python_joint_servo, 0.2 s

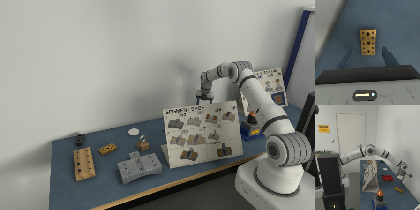R joints 107 61 60 0 60 37, -145 -677 84, 0 0 -100, -59 81 0, 72. Torso joints 588. Base. Camera 765 304 806, -43 -77 -47, -87 49 0
arm.servo_j([1.864, 1.059, 1.039, -0.002, 1.039, 0.651])
arm.gripper.move(0.072)
torso.move(0.588)
base.move(0.000, 0.000, 0.000)

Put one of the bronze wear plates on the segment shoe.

arm.servo_j([1.860, 1.082, 1.036, -0.003, 1.019, 0.707])
